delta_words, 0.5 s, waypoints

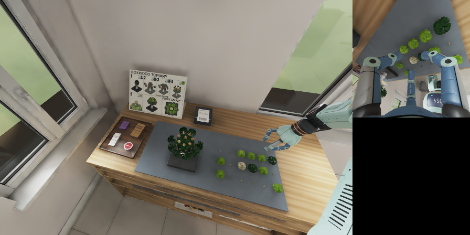R 470 631 381, -30 95 10, 12 14 -98, 50, tips 0 -33 147, 29 16 146, -28 16 147. Base. Head 15 48. Camera 1573, 0 74 67, 100 0 0

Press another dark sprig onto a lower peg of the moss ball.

R right 70 down 53 near 16 tipnear 4 ccw 7 tipright 17 open 2t500500500i501501500m499501500 B500500500
